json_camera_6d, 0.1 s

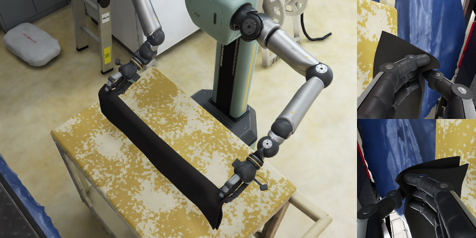R -285 -114 1720, -68 73 -6, 29 35 89, 3, tips 0 -22 144, 23 -9 142, 0 -1 145, -23 -7 143. L 155 267 1431, -68 73 -8, -27 -36 -89, 2, tips 0 17 144, 23 9 142, 0 -3 147, -23 2 145. Camera 2355, -1 -59 -81
{"right": {"position": [-0.285, -0.114, 1.720], "rotation": [-0.675, -0.586, 0.448, 0.291, 0.347, 0.892], "gripper": 0.003, "thumb": [0.000, -0.022, 0.144], "index": [0.023, -0.009, 0.142], "middle": [0.000, -0.001, 0.145], "ring": [-0.023, -0.007, 0.143]}, "left": {"position": [0.155, 0.267, 1.431], "rotation": [0.676, 0.589, -0.442, -0.274, -0.356, -0.893], "gripper": 0.002, "thumb": [0.000, 0.017, 0.144], "index": [0.023, 0.009, 0.142], "middle": [0.000, -0.003, 0.147], "ring": [-0.023, 0.002, 0.145]}}

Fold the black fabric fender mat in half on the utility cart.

{"right": {"position": [-0.275, -0.110, 1.743], "rotation": [-0.675, -0.586, 0.448, 0.290, 0.348, 0.892], "gripper": 0.000, "thumb": [0.000, -0.001, 0.135], "index": [0.023, -0.012, 0.140], "middle": [0.000, -0.012, 0.140], "ring": [-0.023, -0.012, 0.140]}, "left": {"position": [0.165, 0.273, 1.453], "rotation": [0.677, 0.589, -0.440, -0.273, -0.355, -0.894], "gripper": 0.000, "thumb": [0.000, -0.004, 0.135], "index": [0.023, 0.011, 0.141], "middle": [0.000, 0.011, 0.141], "ring": [-0.023, 0.009, 0.141]}}
